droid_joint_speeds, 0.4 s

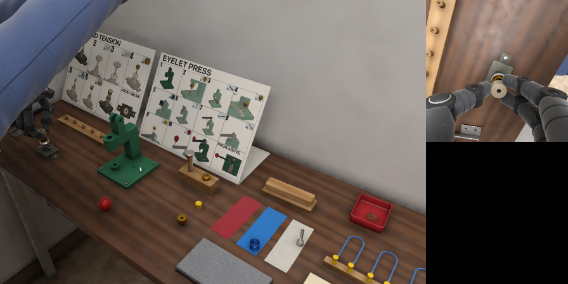R joints 109 -11 -107 101 -66 13 2, 539 308 90, 1 1 -100, -93 -36 -1, 13, tips 0 -19 176, 15 17 178, -15 16 177. Torso joints 633. Base. Camera 103 -750 763, 63 51 -58, 63 -78 0

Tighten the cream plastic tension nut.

[-0.17, 0.05, 0.16, -0.01, -0.23, -0.12, 1.83, 1.00, 0.000, 0.000, 0.000, 0.000, 0.000, 0.000, 0.000, 0.000, 0.000, 0.002, 0.000, 0.000, 0.000]
